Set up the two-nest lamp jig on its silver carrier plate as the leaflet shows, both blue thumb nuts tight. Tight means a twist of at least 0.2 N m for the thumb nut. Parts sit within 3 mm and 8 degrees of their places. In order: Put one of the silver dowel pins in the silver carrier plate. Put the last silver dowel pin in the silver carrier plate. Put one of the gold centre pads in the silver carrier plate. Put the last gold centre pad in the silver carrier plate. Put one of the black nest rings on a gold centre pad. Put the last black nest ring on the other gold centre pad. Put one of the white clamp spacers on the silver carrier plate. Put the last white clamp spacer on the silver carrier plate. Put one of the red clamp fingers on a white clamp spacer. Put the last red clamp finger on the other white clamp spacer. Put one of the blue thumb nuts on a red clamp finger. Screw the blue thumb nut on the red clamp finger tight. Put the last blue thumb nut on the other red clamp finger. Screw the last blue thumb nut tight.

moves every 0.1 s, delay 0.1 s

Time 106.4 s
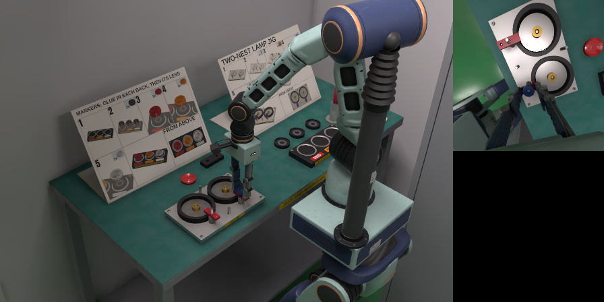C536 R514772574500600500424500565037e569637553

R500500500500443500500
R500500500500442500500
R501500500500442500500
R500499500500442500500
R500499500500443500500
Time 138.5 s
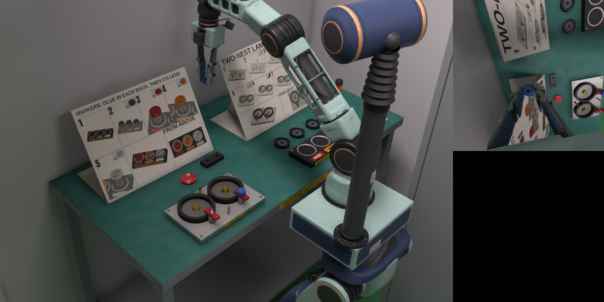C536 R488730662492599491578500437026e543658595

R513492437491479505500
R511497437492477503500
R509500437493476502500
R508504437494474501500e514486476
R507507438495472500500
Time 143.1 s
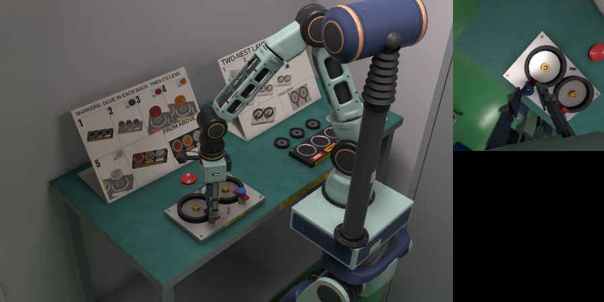C536 R492771553499600501480499598028e556642571

hold
hold
R500501500499513500500
R500501500499536500500
R500501500500553500500
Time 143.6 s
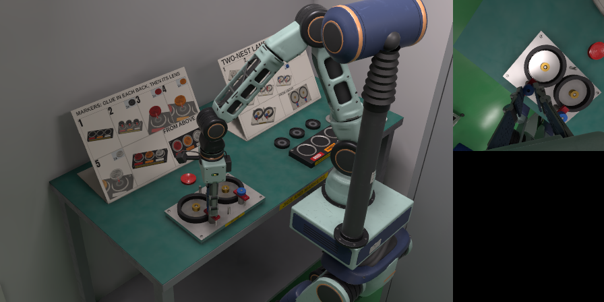C536 R492771553499600500495500600026e556642569

R500501500500557500500
R500501500499558500500
R500501500499558500500
R500501500500559500500
R500501500500558500500
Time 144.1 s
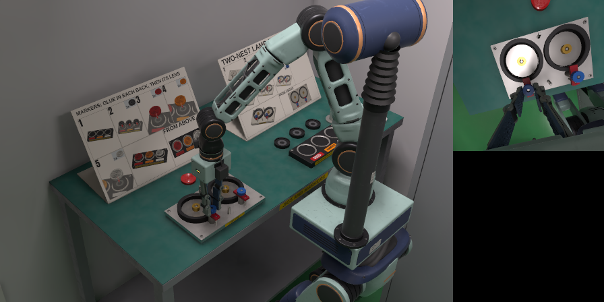C536 R492771553500600500586500550026e556641564

R500501500500558501500
R501501500500558501500
R501501500500558500500
R501501500500558500500
R501501500500558500500
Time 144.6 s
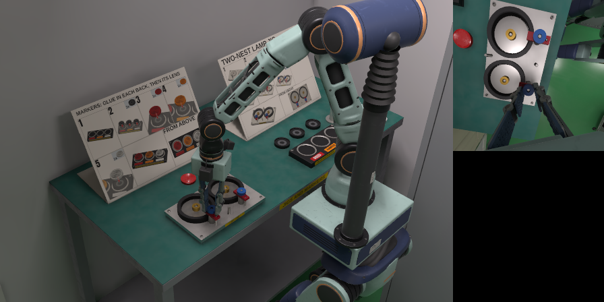C536 R492771553500600500584500445026e556641560

R501501500500558500500
R501501500500559500500
R501501500499558500500
R501501500499558500500
R501501499500558500500
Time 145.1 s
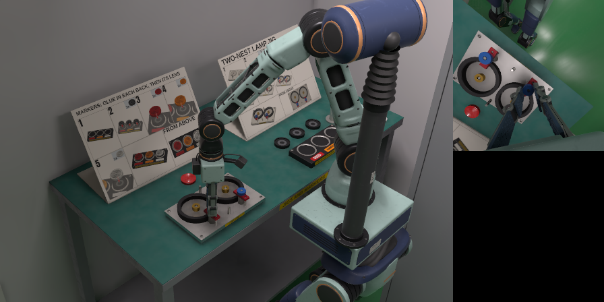C536 R492771553499600500489500401026e557641556

R501501499500559500500
R501501499499559500500e501500489
R501501499499557500500
R501501499500557500500
R501501499500559500500
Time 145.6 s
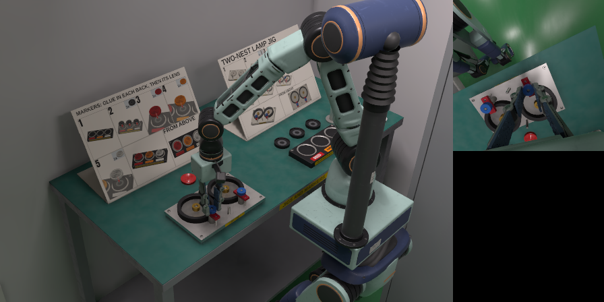C536 R492771553500600501406500465025e557641551

R501501499500559501500
R501501499500559501500
R501501499500558500500
R501501499499558500500
R501501499500558500500
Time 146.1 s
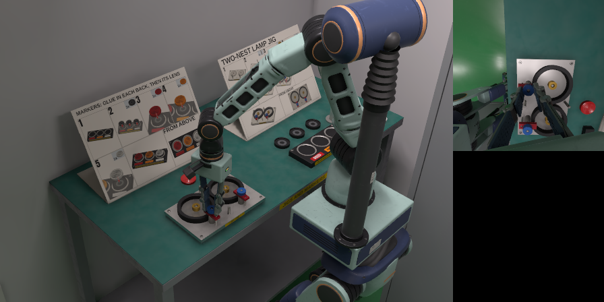C536 R492771553500600501427499569025e557641547

R501501499500550500500
R501501499500536500500
R500501499500526500500
R500501499500523500500
R501501499500523500500e499503483
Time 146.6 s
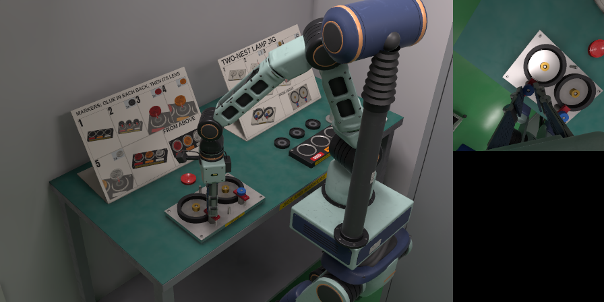C536 R492771553499600501494499600025e557642544

R501501499500518499500e499505476
hold
R501501499500502500500
hold
hold
